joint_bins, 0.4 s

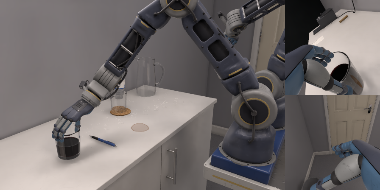R joints 17 -23 -7 142 98 -38 -14, 477 -377 319, 73 -30 -61, -38 -93 0, 81, tips 13 -10 103, 18 89 104, 3 89 105, -11 90 102. L joints 16 32 -7 111 97 -33 -30, 678 425 97, 30 14 -94, 5 -99 -13, 72, tips 12 3 105, 18 -82 105, 3 -81 106, -11 -77 102. Torso joints 464. Camera 65 863 454, 56 -77 -31, -81 -58 0

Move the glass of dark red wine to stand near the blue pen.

128 128 128 128 128 128 128 255 128 128 128 128 128 128 128 128 128 128 128 128 128 137 126 126 121 130 139 180 128 128 128 128 128 128 128 128 128 128 128 128 128
